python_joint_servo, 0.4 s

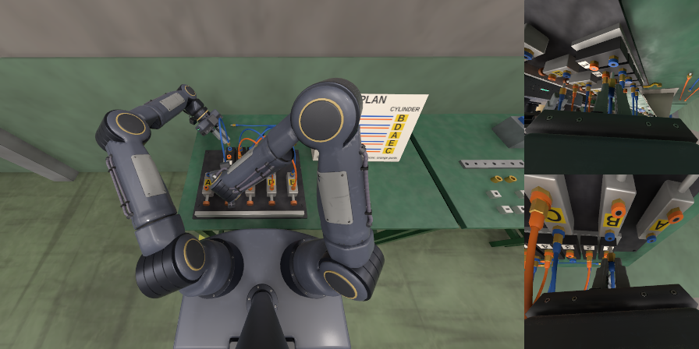R joints -43 52 16 115 -105 49 126, 402 137 125, 68 19 -71, -27 96 0, 10. L joints 18 62 23 53 -1 89 -118, 558 161 123, -35 -62 -71, 87 -49 0, 10. Torso joints 569. Base. Head 0 60. Camera 40 2 716, 50 0 -87, 0 -100 0
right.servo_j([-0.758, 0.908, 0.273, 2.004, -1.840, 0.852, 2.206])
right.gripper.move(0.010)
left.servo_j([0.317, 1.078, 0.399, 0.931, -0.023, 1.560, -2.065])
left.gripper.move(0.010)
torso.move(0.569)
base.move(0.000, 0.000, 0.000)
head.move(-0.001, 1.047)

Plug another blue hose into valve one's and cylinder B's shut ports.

right.servo_j([-0.758, 0.926, 0.268, 2.006, -1.868, 0.859, 2.235])
right.gripper.move(0.000)
left.servo_j([0.318, 1.090, 0.398, 0.923, -0.026, 1.562, -2.073])
left.gripper.move(0.000)
